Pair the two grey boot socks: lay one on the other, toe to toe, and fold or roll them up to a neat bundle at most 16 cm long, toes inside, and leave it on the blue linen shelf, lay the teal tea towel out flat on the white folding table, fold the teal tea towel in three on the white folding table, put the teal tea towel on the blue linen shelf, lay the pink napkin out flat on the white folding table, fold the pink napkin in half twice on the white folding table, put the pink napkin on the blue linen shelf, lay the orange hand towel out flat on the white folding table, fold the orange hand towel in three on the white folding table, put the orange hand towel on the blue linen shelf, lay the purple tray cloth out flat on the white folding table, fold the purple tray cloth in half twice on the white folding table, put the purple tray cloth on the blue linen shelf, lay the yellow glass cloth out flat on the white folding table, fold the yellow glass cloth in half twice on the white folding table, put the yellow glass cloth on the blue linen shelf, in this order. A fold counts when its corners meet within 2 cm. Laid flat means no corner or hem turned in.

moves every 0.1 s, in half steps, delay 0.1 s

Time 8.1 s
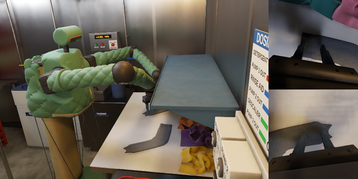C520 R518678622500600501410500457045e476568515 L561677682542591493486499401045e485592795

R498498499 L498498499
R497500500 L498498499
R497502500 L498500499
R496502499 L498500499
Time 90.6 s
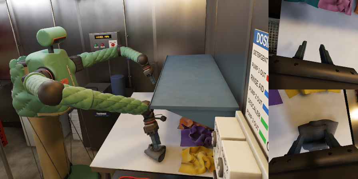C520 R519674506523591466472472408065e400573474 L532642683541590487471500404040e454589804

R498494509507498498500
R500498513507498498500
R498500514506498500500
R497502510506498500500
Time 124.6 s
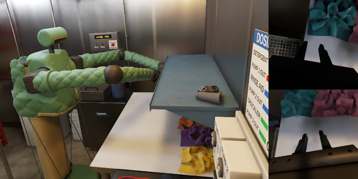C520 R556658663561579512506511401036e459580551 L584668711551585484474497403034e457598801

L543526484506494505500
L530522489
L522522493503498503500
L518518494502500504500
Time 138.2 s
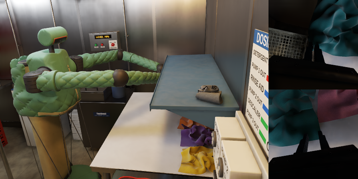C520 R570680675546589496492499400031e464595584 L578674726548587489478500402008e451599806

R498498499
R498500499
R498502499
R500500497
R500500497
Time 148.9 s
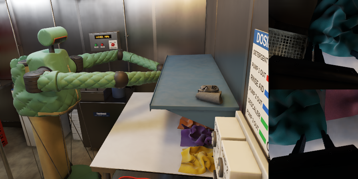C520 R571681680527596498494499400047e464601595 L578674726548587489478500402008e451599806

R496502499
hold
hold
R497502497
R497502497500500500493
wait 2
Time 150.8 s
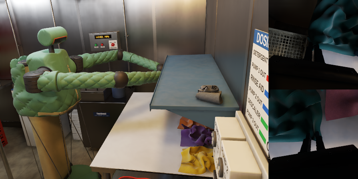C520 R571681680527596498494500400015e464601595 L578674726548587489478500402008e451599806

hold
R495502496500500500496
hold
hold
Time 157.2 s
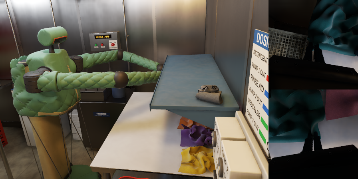C520 R570681681528596498493500400006e464601594 L578674726548587489478499402008e451599806

R452458491496514483500 L455478501504496511500
R446452493496512486500 L449476501503496508500
R444454495498510490500 L449474501503496505500
R446454496497508495500 L451476503
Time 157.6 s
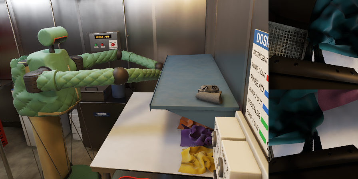C520 R561674680538592493484499401006e464591585 L569671726542590491480500402008e448598809

R450454494498506499500 L451474503
R447452497499504502500 L448466503502500501500
R446448496499504502500 L443456499
R439448498 L442448500500502500500
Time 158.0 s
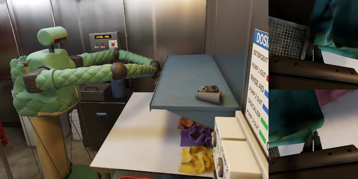C520 R551665680540591491480499402006e463582579 L559665726541591492481500402004e442597813

R433448501 L442446500
R433446501499502502500 L442442500502502501500
R438444499 L443442499502502501500e479486516
R438444499499502502500 L443440496
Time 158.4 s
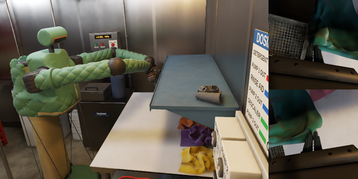C520 R538654681540591491478499402005e462573574 L547655726541591492479500402004e434595819

R440442499 L444440495500502500500
R443442496500502500500 L447440494
R448440493500502500495 L453436494500502500500
R459444489499502502500 L462436492500504500500
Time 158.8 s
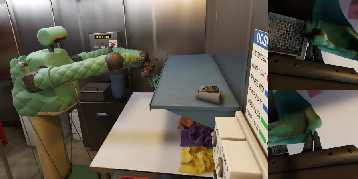C520 R525642681540591490477499403005e460564569 L536643725541591491478500402004e427592823

R466442487 L469438490
R470440485499502502500 L475438486502502501500
R475434484 L476438482
R474428481500502500500 L477430481
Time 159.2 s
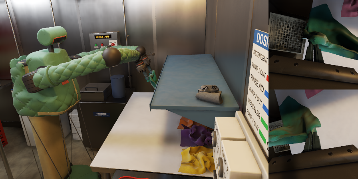C520 R518631679539591490476499403003e457557565 L529630723540591490476500403004e425591824

R474426478 L477426481501502498500
R474420475498502499500 L478420476
R475418474 L481416473e526482485
R478416473499502502500 L480414475500502500500
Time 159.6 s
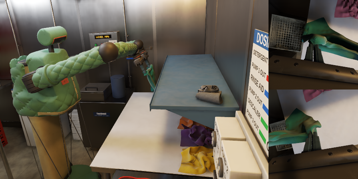C520 R513615675540591489475500403003e454548560 L525615718540591490475500403004e428588822

R477418475499504502500 L480412477
R477416475 L478410476
R477420475498502499500 L475410476501502498500e527474481
R478420476 L477410478
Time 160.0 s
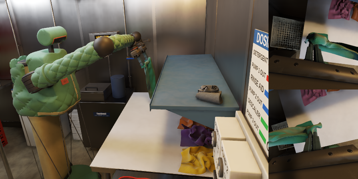C520 R509598670539591488473499404003e449539555 L521597713540591489474500404004e432584819

R478422476 L478414479
R481424479500502500500 L481422479
R483428480 L483428480500502500500
R486434483497502500500 L485434484
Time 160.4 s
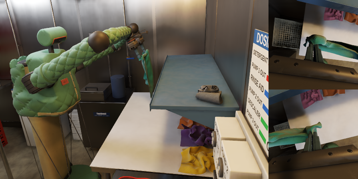C520 R505582666540591488472500404003e444532551 L517580709541591489473500404004e438578816

R486442486 L486442486
R486452488 L488452487501500498500e514480486
R489462488e493488502 L489460488
R491472489 L491470489
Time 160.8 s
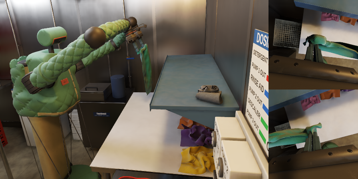C520 R503570663540591487471499404003e440526550 L515569706541591488471500404004e441574812

R492480494 L494480492
R495492496 L497488495
L497492497
L496496499500500500495
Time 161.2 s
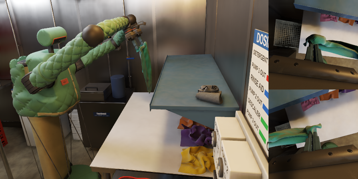C520 R502566662540591487471499404003e438524549 L514564704541591488471500404004e442571811

L496496499
hold
hold
hold
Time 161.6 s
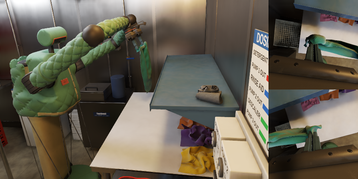C520 R502566662540591487471499404003e438524549 L514564704540591488471500404003e442571811

hold
hold
hold
hold
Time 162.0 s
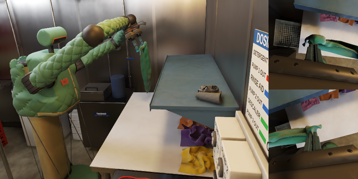C520 R502566662540591487471499404003e438524549 L514564704540591488471500404003e443571811

hold
hold
hold
hold
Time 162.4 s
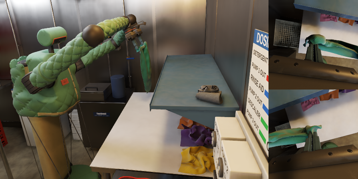C520 R502566662540591487471499404003e438524549 L514564704540591488471500404003e442571811

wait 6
R495498496501502498500 L497496497
R494498492 L498498493501502498500
R490496487500502500500 L498498487501504498500
R484498479502506501500 L495498475502506501500
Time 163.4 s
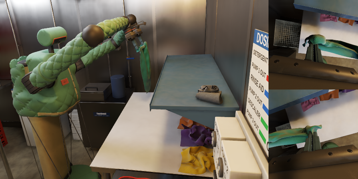C520 R502566661540591487471499404003e438524548 L514565704541591488471500404003e443571811

R481500470503510503500 L494498464503508503500
R476500461505512504500 L498500453503512503500
R471500454506512505500 L500502445503514503500
R470500448507514504500 L499504436503516503500
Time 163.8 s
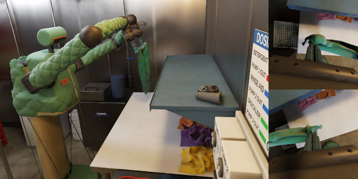C520 R498566656538592487465501406003e436524543 L514565697538591487465501406003e447569807

R466500445507518504500 L497504429505518504500
R464502440507520504500 L497502424506522502500
R464504438510520503500 L496500418506522502500e551482443
R464504435510522503500 L496502415507522504500
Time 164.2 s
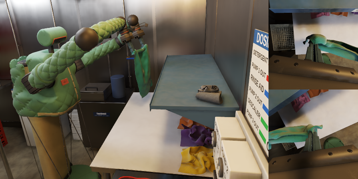C520 R492567644534593488453506412003e432526531 L514566682534593485453503412003e457566798

R462502433510522503500e474514444 L496504412507524504500
R462506433510522503500 L496506410507526504500
R463506432512524502500 L495508407506526502500
R466508432512524502500 L496510410507524501500e549488427
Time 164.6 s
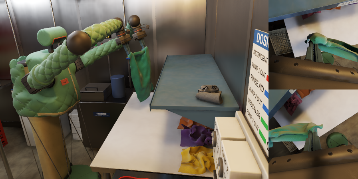C520 R485569630531595490440512421003e425528517 L514568663528595484438506422003e468562784

R466508435510522501500 L496512415507524501500
R467506437510522501500 L495510414507524501500
R470506443510522501500 L494510418508522499500
R476506445507522501500e467520456 L495510422507522498500e535492425
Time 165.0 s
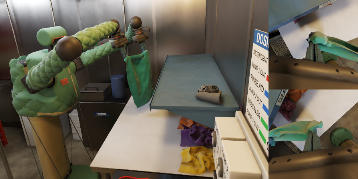C520 R479571616530595494427518434003e416532503 L514571644524596484425508435003e477559769

R479506448508520499500 L497510424507522498500
R480506449508520499500 L497508424507522498500
R482506448508522497500 L495506420507522498500
R482506448508524497500e464520459 L493508413507524495500e530494413
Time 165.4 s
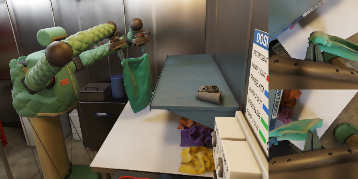C520 R475573605529595495418523448003e408536493 L513573627521597486415511449003e484557754

R483504449508524497500 L491510406507524495500
R483504449510524495500 L491510403507526495500
R483506449508526494500 L491510406507526495500
R482506450508528494500 L490508407507526495500e518496405
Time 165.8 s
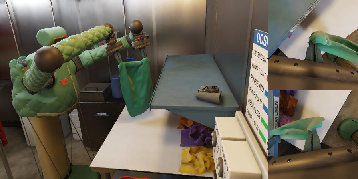C520 R472575593532595496411529465003e398539484 L512576608521597488407516465003e489555736

R481506455508526494500 L489506412507526495500
R479506456506524492500e461518469 L489504414505526494500
R481508458506524492500 L493506415505526494500
R485510459506526492500 L493510415504524493500
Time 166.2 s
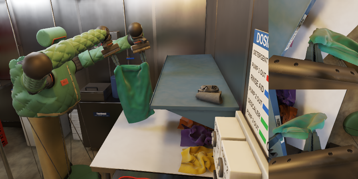C520 R468577582536593495407534485003e388542477 L510578587522597489403520485003e492553717

R488512461505524494500 L492516423504522493500e503508419
R489512467504522493500 L492516433504522493500
R488514471502518494500 L493512444504520493500
R488514477502516494500 L493512452501518493500
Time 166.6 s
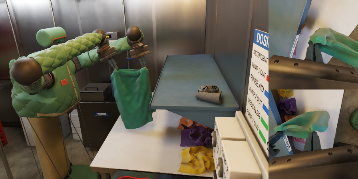C520 R466580573540591493408540503003e380546471 L509582569524596489403525503003e493553700

R490514481501514496500 L494514461500514494500
R492516488501512496500e491514489 L498516472500510494500
R494518495500508497500 L500518484500508494500
R499524507500506497500 L504524501498506496500
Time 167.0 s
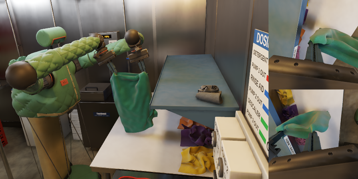C520 R464584567542590489411544514003e376549468 L508585560527596487405528514003e493554692

R500534521 L507532516498504496500
R504542538497502500500 L512542532495502496500e511530528
R505552549 L516552543495502496500
R510558559497500500500e563510528 L517560554495502496500
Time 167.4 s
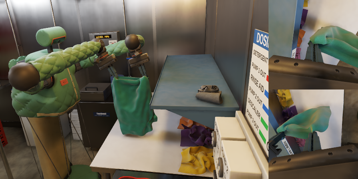C520 R465592570544589487412545517003e380550469 L509593562528595485406531517003e494558696

R513560561497500500500 L517564557494502498500
R514558564497500500500 L518562560494502498500
R511558564499500502500 L515558560496500499500e506544561
R506558561499500502500 L511554554496500499500
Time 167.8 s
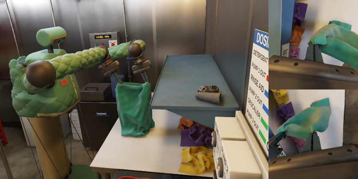C520 R469605582544589484413546517003e394551476 L512606573529594481407532517003e496567709

R503556555496500502500e570516541 L510552550496502499500
R504550554496500502500 L510548550494502500500
R507548556497500503500 L513546553
R509548560497500503500 L514548557496502499500
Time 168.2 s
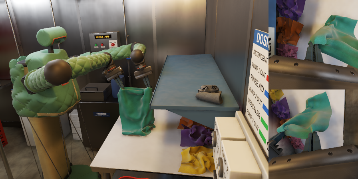C520 R471618593543588482413546517003e409553485 L514618583528593478407532517003e497574721

R510546559496500502500e567518554 L513548556494502500500
R512546560496502502500 L514552557e492540559
R510542559496502505500 L516550555496500502500
R508544559496500505500 L516548555496502502500
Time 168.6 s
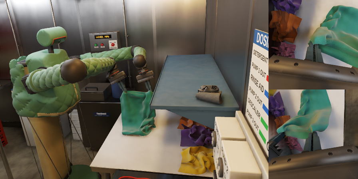C520 R475628604541588479412545517003e423555497 L517629595527593475407532517003e495582734

R506546558497500503500 L516548553494502500500
R506546558497500503500 L514548554
R509546555496500505500 L514546554494500500500
R509548557496500505500 L516544555496502502500e481532553
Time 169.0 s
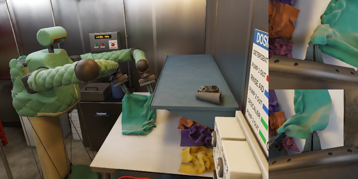C520 R477638616539589476412544517003e435560510 L521640606525593472407531518003e492589747

R509550557498500506500e548534564 L516544555496502502500
R504550556498500509500 L511544554496502505500
R502546557498502509500 L510544553496502505500
R503548561498502512500 L510548556496502507500
